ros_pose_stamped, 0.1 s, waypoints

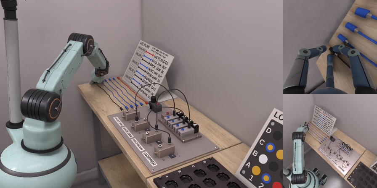R 480 575 14, 12 75 -65, -10 -64 -76, 21, tips 0 -19 146, 16 9 146, -16 9 147. Camera -279 -1015 755, 53 73 -44, 81 -59 -2
pose: {position: {x: 0.4799, y: 0.5745, z: 0.0135}, orientation: {x: -0.905, y: 0.068, z: -0.034, w: 0.419}}
gripper: {position: 0.0212}
thumb: {thumb_x: 0.0000, thumb_y: -0.0189, thumb_z: 0.1463}
index: {index_x: 0.0162, index_y: 0.0089, index_z: 0.1464}
middle: {middle_x: -0.0158, middle_y: 0.0094, middle_z: 0.1466}

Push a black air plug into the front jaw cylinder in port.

pose: {position: {x: 0.4801, y: 0.5745, z: 0.0133}, orientation: {x: -0.908, y: 0.068, z: -0.031, w: 0.412}}
thumb: {thumb_x: 0.0000, thumb_y: -0.0190, thumb_z: 0.1463}
index: {index_x: 0.0165, index_y: 0.0092, index_z: 0.1461}
middle: {middle_x: -0.0160, middle_y: 0.0098, middle_z: 0.1463}
